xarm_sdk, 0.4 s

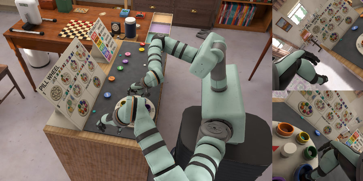R 492 -42 41, 1 0 -100, 96 -27 0, 48, tips 12 -2 104, 12 81 105, 6 36 62. L 510 300 209, 0 0 -100, -100 7 0, 45, tips 13 -11 105, 18 -69 106, 3 -68 105. Camera 325 713 881, 15 -68 -72, -98 -22 1
right.set_servo_cartesian([491.9, -41.5, 40.8, 179.7, -0.2, 74.2])
right.set_gripper_position(509)
right.move_thumb(11.9, -2.2, 103.7)
right.move_index(12.3, 81.1, 104.7)
right.move_middle(5.5, 36.2, 62.5)
left.set_servo_cartesian([509.6, 299.9, 209.5, 179.8, -0.3, -94.1])
left.set_gripper_position(477)
left.move_thumb(12.6, -10.6, 104.7)
left.move_index(18.2, -68.5, 105.6)
left.move_middle(3.2, -68.3, 105.2)

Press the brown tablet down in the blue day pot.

right.set_servo_cartesian([495.2, -34.7, 42.9, 179.7, -0.1, 74.2])
right.set_gripper_position(503)
right.move_thumb(12.6, -1.2, 103.1)
right.move_middle(5.5, 36.2, 62.6)
left.set_servo_cartesian([509.9, 300.0, 209.1, 179.8, -0.2, -94.1])
left.set_gripper_position(481)
left.move_thumb(12.7, -9.9, 104.7)
left.move_index(18.2, -68.7, 105.6)
left.move_middle(3.2, -68.7, 106.0)
